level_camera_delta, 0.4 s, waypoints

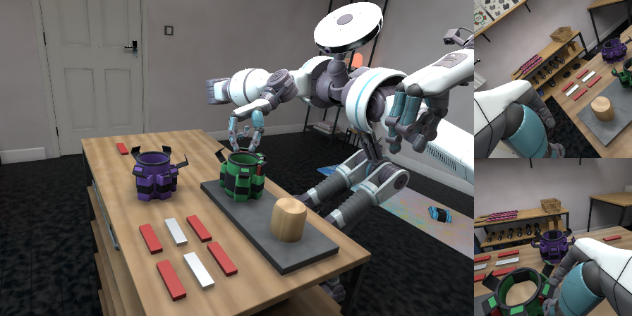R 52 330 872, 1 82 -57, -100 0 -2, 10, tips 21 35 153, 23 79 155, 9 54 80. L 327 160 521, 0 100 0, 94 0 33, 19, tips 22 -31 154, 22 -86 155, 8 -54 93. Camera 463, 4 39 92, 100 -10 0

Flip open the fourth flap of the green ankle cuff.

R500510516500500500490t501509498i501491498m500502499 L500500500500500500501t500500500i500500500m500500500
